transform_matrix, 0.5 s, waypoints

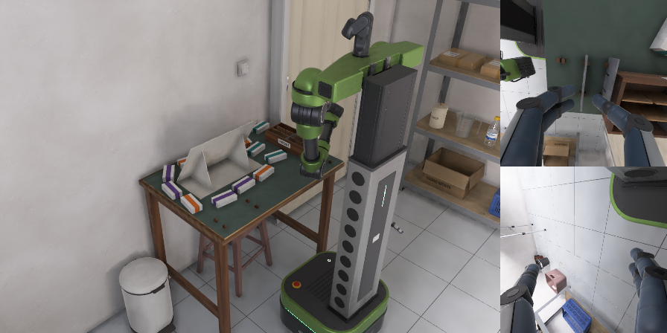R -98 -267 542, -64 -17 -75, 73 18 -66, 126, tips 0 -75 146, 12 74 147, -12 74 147. L 341 -187 917, 0 0 -100, 100 5 0, 24, tips 0 21 145, 12 -20 147, -12 -20 146. Base. Camera -974 1473 2168, 62 -56 -55, -67 -74 0
right matrix: -0.246 0.732 -0.635 -0.098 0.969 0.179 -0.169 -0.267 -0.010 -0.657 -0.754 0.542; gripper: 0.126; thumb: 0.000 -0.075 0.146; index: 0.012 0.074 0.147; middle: -0.012 0.074 0.147
left matrix: -0.055 0.999 0.000 0.341 0.999 0.055 -0.002 -0.187 -0.002 0.000 -1.000 0.917; gripper: 0.024; thumb: 0.000 0.021 0.145; index: 0.012 -0.020 0.147; middle: -0.012 -0.020 0.146
base: 0.000 0.000 0.000

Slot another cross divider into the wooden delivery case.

right matrix: -0.246 0.732 -0.635 -0.098 0.969 0.179 -0.170 -0.267 -0.011 -0.657 -0.754 0.542
left matrix: -0.039 0.999 -0.002 0.341 0.999 0.039 0.001 -0.185 0.001 -0.002 -1.000 0.874; index: 0.012 -0.020 0.146
